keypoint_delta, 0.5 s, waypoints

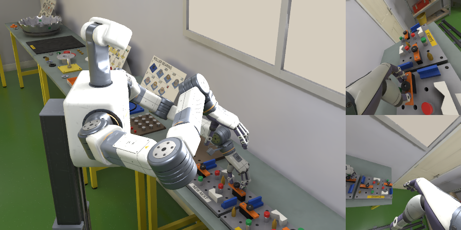R 164 672 1152, 0 100 0, 100 0 0, 96, tips 15 -12 123, 21 106 124, 4 106 125, -13 107 122, -28 104 102. L 269 1062 1469, 0 100 0, -78 0 63, 36, tips 15 -22 125, 24 -72 126, 6 -72 125, -10 -41 66, -21 -39 59. Base. Camera 1126, 0 44 90, 100 1 0

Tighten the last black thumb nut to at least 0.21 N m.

R500500500500500499500500499t500500500 L500499498489500447515499559t500500500i500499500m500500500r500500499l500499499 B500500500
